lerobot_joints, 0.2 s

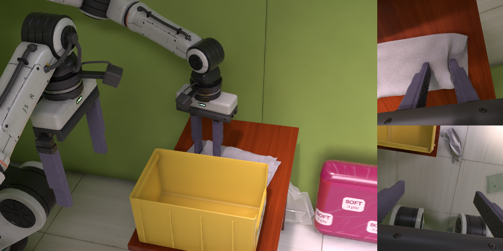R joints 61 3 -65 100 63 -115 84, 371 32 553, 0 0 -100, 0 -100 0, 128. L joints 51 45 -65 72 66 -79 -77, 505 349 364, -2 1 -100, -98 18 2, 36. Torso joints 11. Camera 752 -518 1107, -26 76 -59, 96 28 -6
{"right_j1.pos": 61.0, "right_j2.pos": 3.2, "right_j3.pos": -64.9, "right_j4.pos": 100.2, "right_j5.pos": 62.6, "right_j6.pos": -115.2, "right_j7.pos": 84.2, "right_grip.pos": 100, "left_j1.pos": 50.7, "left_j2.pos": 44.8, "left_j3.pos": -64.8, "left_j4.pos": 71.7, "left_j5.pos": 65.8, "left_j6.pos": -79.0, "left_j7.pos": -76.8, "left_grip.pos": 28, "t1.pos": 10.5}

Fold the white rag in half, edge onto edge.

{"right_j1.pos": 61.0, "right_j2.pos": 3.2, "right_j3.pos": -64.9, "right_j4.pos": 100.1, "right_j5.pos": 62.6, "right_j6.pos": -115.2, "right_j7.pos": 84.2, "right_grip.pos": 100, "left_j1.pos": 49.8, "left_j2.pos": 45.7, "left_j3.pos": -64.8, "left_j4.pos": 73.1, "left_j5.pos": 65.8, "left_j6.pos": -78.5, "left_j7.pos": -76.3, "left_grip.pos": 45, "t1.pos": 10.3}
